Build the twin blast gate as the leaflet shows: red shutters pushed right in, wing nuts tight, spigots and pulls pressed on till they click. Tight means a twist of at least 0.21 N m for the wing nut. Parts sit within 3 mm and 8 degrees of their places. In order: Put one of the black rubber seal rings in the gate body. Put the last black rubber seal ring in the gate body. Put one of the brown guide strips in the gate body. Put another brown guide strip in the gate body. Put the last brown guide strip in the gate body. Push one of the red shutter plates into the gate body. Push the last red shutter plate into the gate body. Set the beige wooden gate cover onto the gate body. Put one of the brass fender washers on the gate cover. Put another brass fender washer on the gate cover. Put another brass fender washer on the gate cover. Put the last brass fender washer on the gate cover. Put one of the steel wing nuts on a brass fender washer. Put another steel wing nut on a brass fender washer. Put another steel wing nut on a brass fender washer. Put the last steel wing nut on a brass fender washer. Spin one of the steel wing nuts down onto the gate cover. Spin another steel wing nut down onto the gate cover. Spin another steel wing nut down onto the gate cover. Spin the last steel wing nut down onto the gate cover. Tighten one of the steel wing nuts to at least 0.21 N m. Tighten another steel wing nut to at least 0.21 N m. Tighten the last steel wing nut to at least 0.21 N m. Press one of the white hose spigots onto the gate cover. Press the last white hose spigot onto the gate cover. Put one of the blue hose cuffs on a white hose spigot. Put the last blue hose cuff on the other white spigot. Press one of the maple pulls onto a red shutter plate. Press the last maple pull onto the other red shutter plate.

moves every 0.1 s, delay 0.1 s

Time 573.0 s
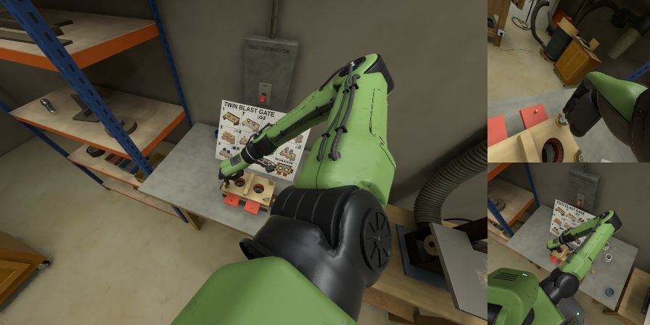C551 R483641337480598500407481468000t521544580i518548625m506543575r490540566e564546341 E451552

R500497498504485496500
R499496499504485496500
R499496500504485497500
R499496500503485497500
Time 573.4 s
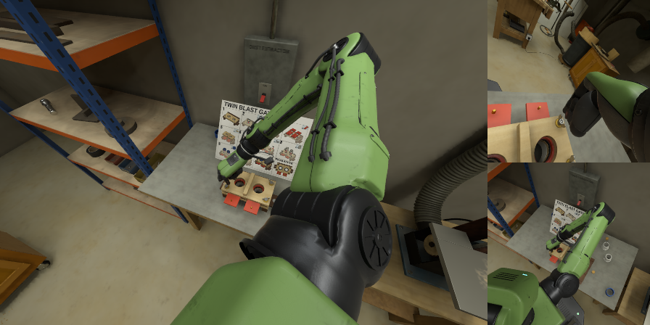C551 R483640337486599501416489447000t521544580i518548625m506543575r490540566e554538345 E451552

R499496500503486497500
R498495500503485497500
R497495500504485497500
R496495500503486497500
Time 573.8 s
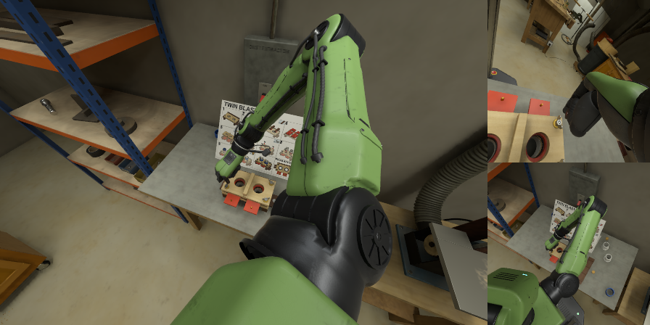C551 R483638336489599503430495429000t521544580i518548625m506543575r490540566e543532347 E451552

R497496500503488498500
R498497500502491498500
R500499500501494499500
R500499500500496500500
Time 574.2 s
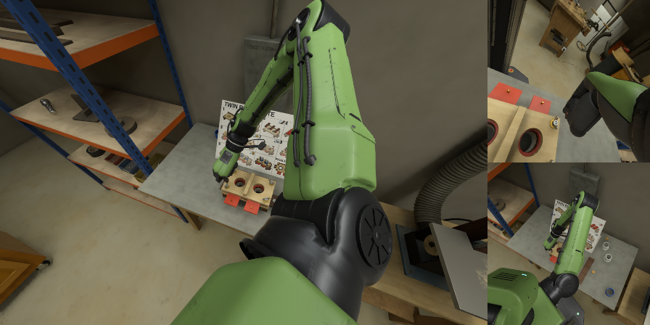C551 R482637337492600506442500419000t521544580i518548625m506543575r490540566e534527347 E451552

hold
hold
hold
R500503500
R500509500e499509500
